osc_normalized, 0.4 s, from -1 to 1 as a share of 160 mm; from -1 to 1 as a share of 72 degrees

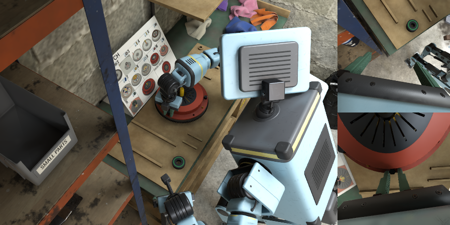R 531 48 71, 0 0 -100, -99 -16 0, 21. L 289 398 154, 33 -35 -88, -72 -70 0, 110. Base. Camera 89 724 1237, 31 -48 -82, -84 -55 0

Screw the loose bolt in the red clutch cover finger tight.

[-0.013, -0.006, -0.002, 0.000, -0.001, 0.257, 0.63, 0.000, 0.000, 0.000, 0.000, 0.000, 0.000, -1.00, 0.000, 0.000, 0.000]
